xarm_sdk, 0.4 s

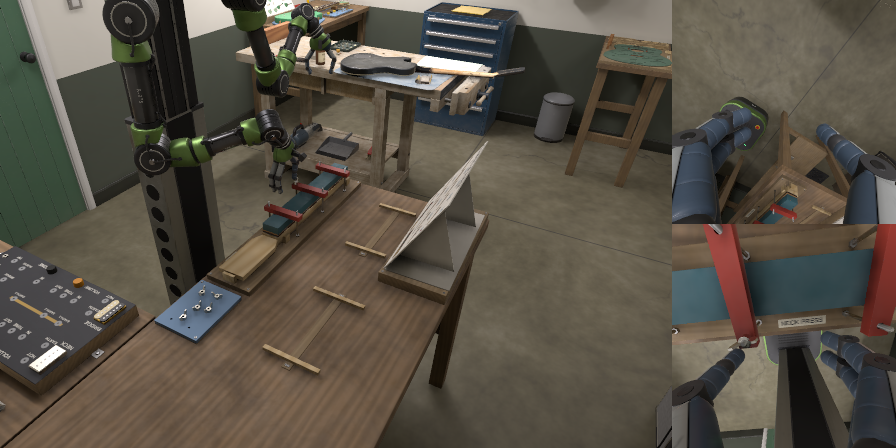R 323 57 984, 0 -2 -100, 0 -100 2, 84, tips 0 -53 145, 12 48 147, -12 48 147. L 78 701 1147, 0 0 -100, 87 50 0, 71, tips 0 45 145, 12 -43 146, -12 -44 146. Base. Camera 1129 -1088 1787, -39 72 -57, 88 48 2
right.set_servo_cartesian([322.6, 57.5, 984.3, 179.1, -0.1, -0.1])
right.set_gripper_position(564)
right.move_thumb(0.0, -52.7, 145.3)
right.move_index(11.5, 47.7, 146.8)
right.move_middle(-11.5, 48.4, 146.6)
left.set_servo_cartesian([78.2, 701.0, 1147.0, -179.9, -0.2, 119.9])
left.set_gripper_position(482)
left.move_thumb(0.0, 45.1, 145.4)
left.move_index(11.5, -43.1, 146.2)
left.move_middle(-11.5, -43.8, 146.3)
base.move(0.0, 0.0, 0.0)

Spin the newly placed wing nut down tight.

right.set_servo_cartesian([325.6, 55.2, 981.9, 179.2, 0.0, -0.2])
right.set_gripper_position(526)
right.move_thumb(0.0, -47.1, 145.3)
right.move_index(11.5, 47.0, 146.2)
right.move_middle(-11.5, 48.3, 146.7)
left.set_servo_cartesian([78.2, 700.7, 1147.3, -179.9, -0.2, 119.9])
left.move_thumb(0.0, 45.6, 144.9)
left.move_index(11.5, -43.5, 146.2)
left.move_middle(-11.5, -43.4, 146.2)
base.move(-0.1, 0.1, 0.0)
